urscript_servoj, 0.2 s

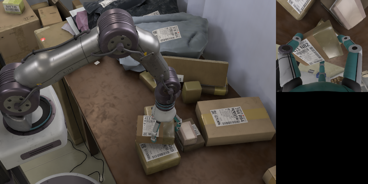R joints 17 55 98 27 72, 436 -113 122, 0 0 -100, 2 -100 0, 89, tips 0 -55 124, 40 23 124, -46 26 123. Torso joints 692. Camera 91 -609 993, 30 58 -75, 89 -45 0
servoj([0.2927, 0.9609, 1.7071, 0.4770, 1.2615])
rq_move(65)
set_thumb([0.000, -0.055, 0.124])
set_index([0.040, 0.023, 0.124])
set_middle([-0.046, 0.026, 0.123])
set_torso([0.692])

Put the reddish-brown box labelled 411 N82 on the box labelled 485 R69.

servoj([0.3667, 1.0109, 1.6717, 0.4628, 1.2189])
rq_move(97)
set_thumb([-0.001, -0.032, 0.124])
set_index([0.008, 0.014, 0.118])
set_middle([-0.007, 0.003, 0.114])
